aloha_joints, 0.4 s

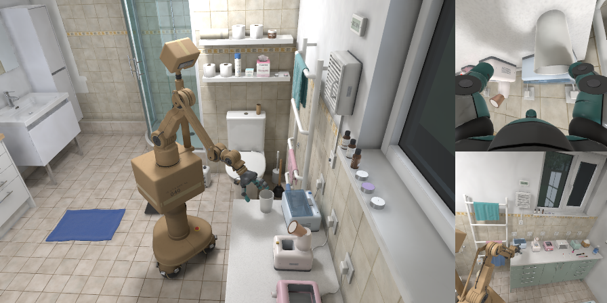R joints -14 36 142 0 44 -60, 688 159 153, 70 17 -69, 14 92 36, 119, tips 0 -70 119, 61 35 120, -60 35 120. Torso joints 142. Camera 1516 -714 1164, -65 54 -54, 65 76 -4
[-0.237, 0.632, 2.486, 0.000, 0.767, -1.043, 0.90, 0.000, -0.070, 0.119, 0.061, 0.035, 0.120, -0.060, 0.035, 0.120, 0.142]

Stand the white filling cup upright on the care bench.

[-0.286, 0.584, 2.529, -0.006, 0.769, -1.048, 0.90, 0.000, -0.070, 0.119, 0.061, 0.035, 0.120, -0.060, 0.035, 0.120, 0.142]
